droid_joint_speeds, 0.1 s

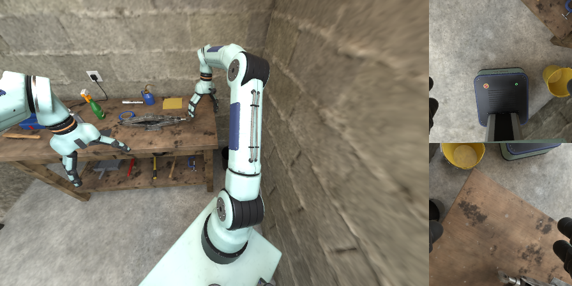R joints 35 25 6 72 -41 100 -132, 524 -550 205, -6 23 -97, 29 94 20, 137, tips 0 -81 177, 15 78 178, -15 78 178. L joints -39 31 -7 85 -40 89 102, 532 -16 270, 0 0 -100, 0 -100 0, 152, tips 0 92 177, 15 -91 178, -15 -91 178. Torso joints 522. Camera 21 -59 725, 43 -50 -75, -76 -65 0

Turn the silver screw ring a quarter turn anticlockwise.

[0.11, 0.27, -0.06, -0.38, 0.11, 0.43, 0.05, 0.14, 0.000, 0.011, 0.000, 0.000, -0.013, 0.000, 0.000, -0.013, 0.000, 0.00, 0.01, 0.00, -0.01, 0.00, 0.00, -0.01, 0.00, 0.000, 0.000, 0.000, 0.000, 0.000, 0.000, 0.000, 0.000, 0.000, 0.000]
